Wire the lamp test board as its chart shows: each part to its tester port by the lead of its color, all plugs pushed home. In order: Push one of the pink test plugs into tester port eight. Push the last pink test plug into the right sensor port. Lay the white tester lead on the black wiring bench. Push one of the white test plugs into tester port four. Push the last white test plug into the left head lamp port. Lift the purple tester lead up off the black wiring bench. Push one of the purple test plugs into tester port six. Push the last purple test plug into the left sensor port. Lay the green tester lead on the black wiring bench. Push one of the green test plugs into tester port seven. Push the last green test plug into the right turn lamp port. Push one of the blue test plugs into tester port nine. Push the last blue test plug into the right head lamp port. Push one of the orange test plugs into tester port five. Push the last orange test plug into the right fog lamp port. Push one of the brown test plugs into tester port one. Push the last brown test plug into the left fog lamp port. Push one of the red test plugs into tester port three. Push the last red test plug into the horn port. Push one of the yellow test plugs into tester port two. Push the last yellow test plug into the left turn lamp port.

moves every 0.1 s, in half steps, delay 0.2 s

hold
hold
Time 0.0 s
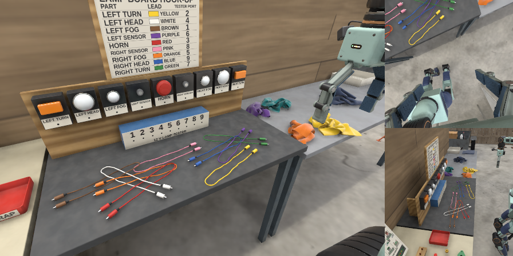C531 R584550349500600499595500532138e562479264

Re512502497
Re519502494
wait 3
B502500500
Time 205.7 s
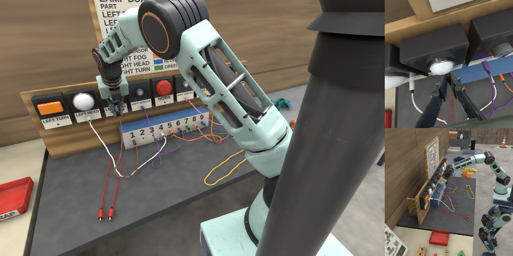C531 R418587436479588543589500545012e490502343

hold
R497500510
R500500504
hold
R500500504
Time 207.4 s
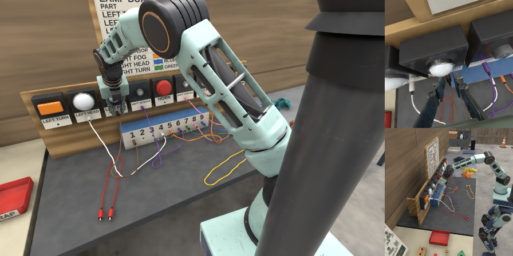C531 R418587437478587544589500545028e490502343

hold
R502492495
R507480486
R520460464500496500500
R532446440500488500500
R541454425497470499500
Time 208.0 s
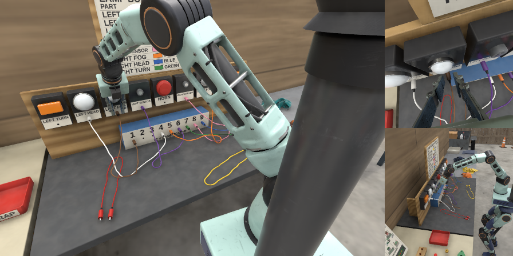C531 R419584435478587544589500546028e491500342

R546474420497452499500
R540490433497444499500
R534496444499442498500
R526502451499442496500
R524506452497442497500
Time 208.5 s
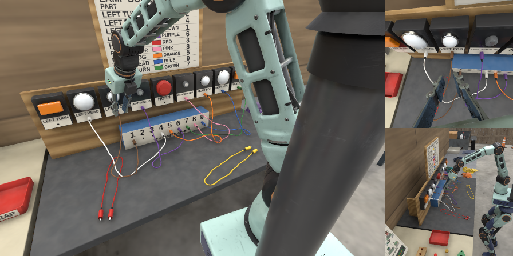C531 R430576416463587532566500575028e513486335

R519510451497440499500
R516514453497440499500
R511520452497440499500
R509526453499440498500
R506528457499442498500e487508522
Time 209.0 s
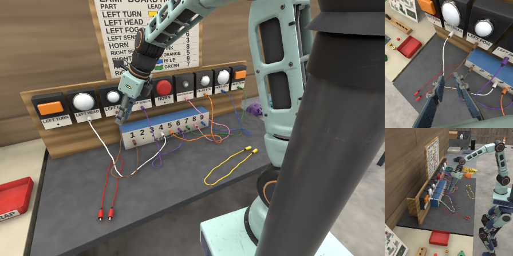C531 R436578403453588508517500599028e524483337

R503530458499442498500
R496534458499440498500
R495534461499442498500
R495536459501442497500
R493538460502442499500
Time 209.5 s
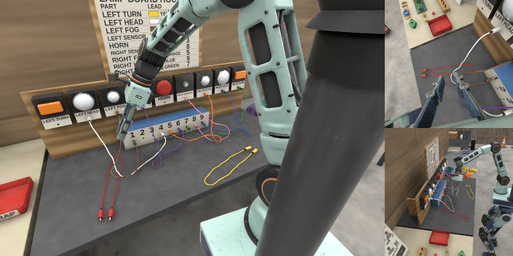C531 R437586391457589483462500593028e521485344

R492538462500442500500
R492540462499442498500
R490540463501442497500
R489542461502442499500
R490540459500442500500
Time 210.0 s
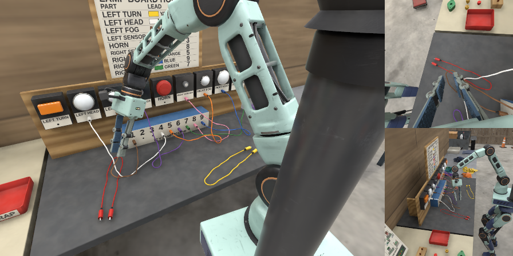C531 R435597381474589464419500559028e513492354

R492538458500444500500
R491540456503444501500e455532505
R489544451503444501500
R488554438502448499500
R491560433502458499500
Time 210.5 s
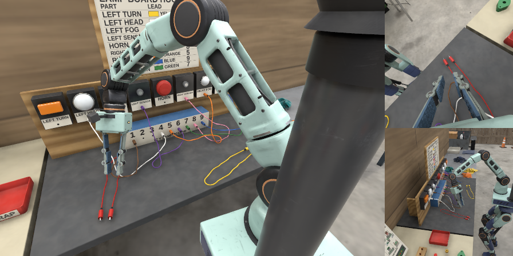C531 R433608369496590457400500508028e502502359

R493544449501476502500
R495524472501492502500
R498510490
R499502496500500500500
hold
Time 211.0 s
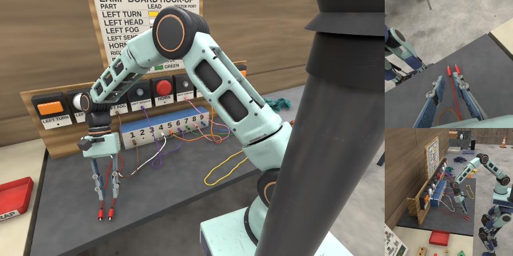C531 R431619357508590458402500482028e493508358

hold
R501506497500502500493
R502514495
R503524490
R502532484
R502538482
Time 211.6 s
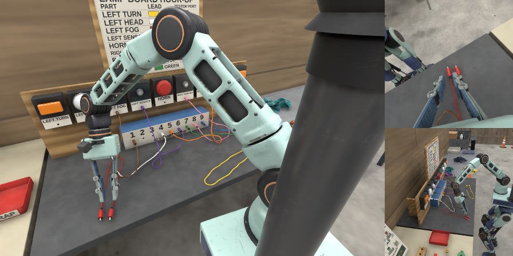C531 R431621356508590458402500482020e492508358

R502536484
R504526490
R502516493
R499508496
R497502499
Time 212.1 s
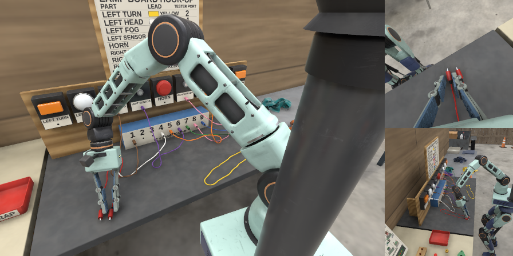C531 R431629352508590458402500482021e490511359

R498500501
R498500501500500500479
hold
hold
hold
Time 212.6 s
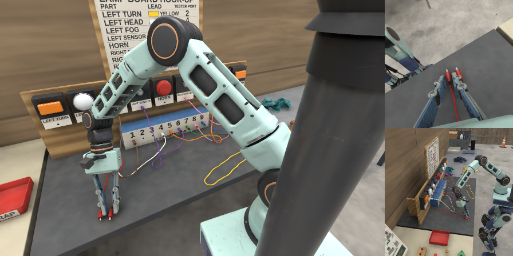C531 R431630352508590458402500482020e489511359

hold
hold
hold
hold
R500490500
R500476500
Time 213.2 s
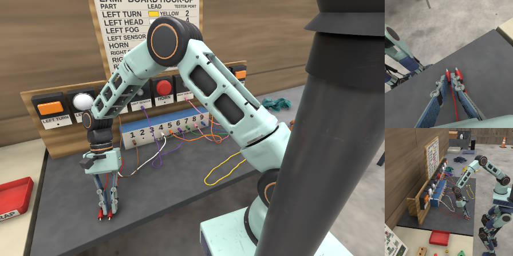C531 R431630352508590458402500482012e489511359

R499442503500502500500
R498410507500508500500e529458476
R498390512500522500500e541446469
R499384513499538498500
R501394514499548498500
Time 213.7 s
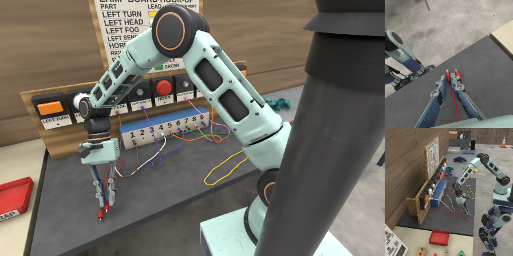C531 R431618353506590458401500485012e494505356

R503412512497554499500
R504424509498556501500
R504424509500556500500
R504426509499556498500
R504428509499556498500
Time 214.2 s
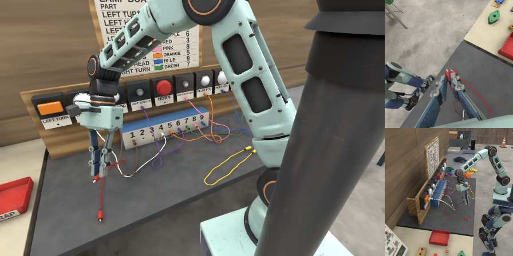C531 R431592356487590459405500530012e510490346

R504428509500556500500
R505428507500556500500
R505428507499556498500
R505428513499556496500
R510436524497554493500
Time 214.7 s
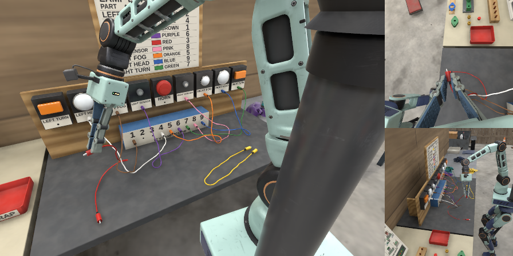C531 R432572358468590472433500575012e525481333

R514448535494556491500
R519482548496556489500
R522512556497556488500
R521536554499554492500
R522548549502556493500
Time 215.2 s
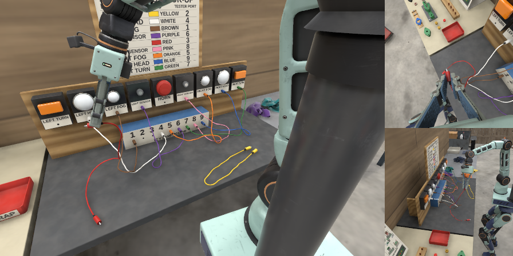C531 R436557365463592488481505598012e533479325

R520552546504558494500
R519550542507556495500
R519550542508556499500
R520550544510556503500
R520550544511554506500
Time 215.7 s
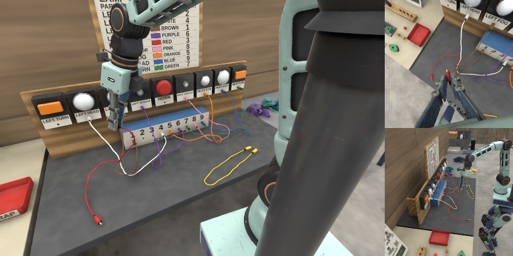C531 R441569378468594508533504594012e533479325

R520552546512556508500
R519558555509556507500
R518566566506554504500
R515576582503544503500
R510580591501528502500
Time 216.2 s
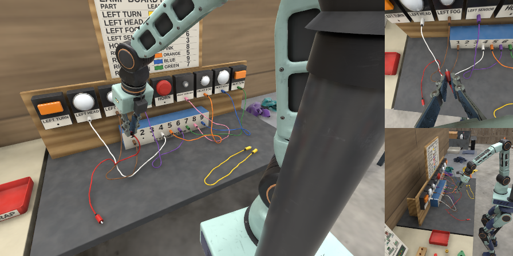C531 R446584391474591532576500565012e530480327

R505586595501514502500
R501586594
R509582598
R519576596
R530564587
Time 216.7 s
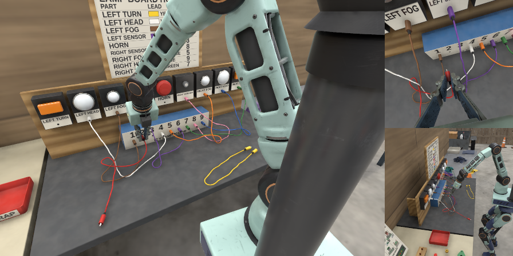C531 R448606415481591538589500545012e512488343

R532546571
R525524546
R516514524
hold
hold
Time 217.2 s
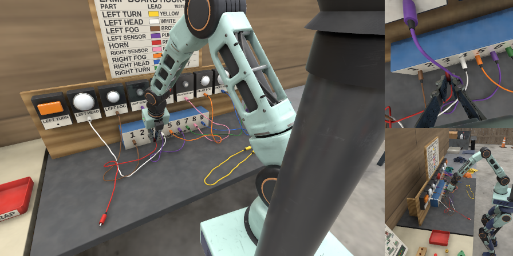C531 R454621436480590538589501546012e509498360

R500498500500502500500
hold
hold
hold
hold
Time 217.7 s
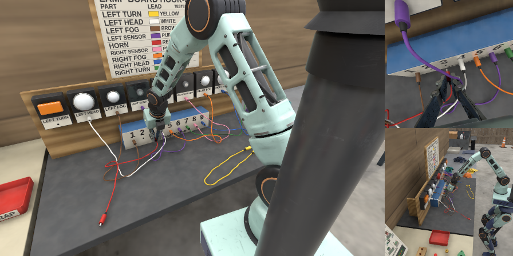C531 R455622437480590538589500545012e509498361

hold
R497504508
R493506516
R493504516
R494502513
R493500516
R492502518
